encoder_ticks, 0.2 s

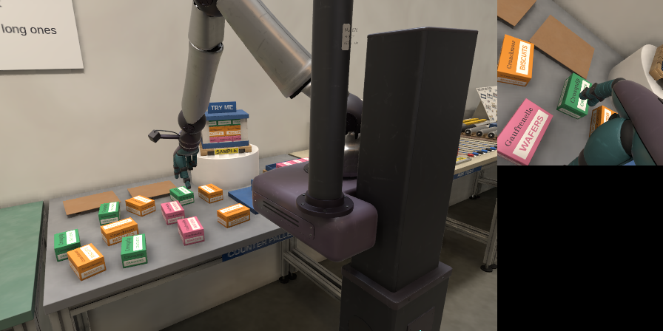R joints -54 43 -33 110 -22 2 61, 532 189 944, 0 0 -100, 100 -10 0, 96, tips 15 -12 123, 24 106 124, 6 106 125, -10 40 66, -21 39 60. Torso joints 757. Base. Camera -392 490 1275, 82 -49 -29, -52 -86 -3
1436,2538,1673,3299,1799,2076,2747,96,15,-12,123,24,106,124,6,106,125,-10,40,66,-21,39,60,757,0,0,2048

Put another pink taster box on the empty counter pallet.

1392,2601,1672,3240,1834,2102,2780,96,15,-12,123,24,106,124,6,107,125,-10,41,65,-21,39,59,757,0,0,2048
